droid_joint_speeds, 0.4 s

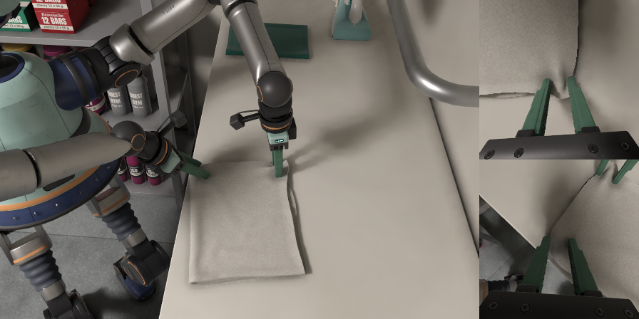R joints 112 -12 -106 92 -84 33 25, 314 262 921, 8 62 -78, 99 -12 1, 28. L joints -28 126 16 102 114 -69 78, 421 405 919, 5 7 -100, -83 56 0, 26. Torso joints 259. Camera 882 -99 1692, -51 43 -74, 64 76 0

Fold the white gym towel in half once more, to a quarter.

[-0.01, 0.00, 0.01, -0.01, 0.02, 0.01, -0.02, 0.85, 0.00, 0.00, 0.00, -0.01, 0.01, -0.01, -0.01, 0.82, 0.000]
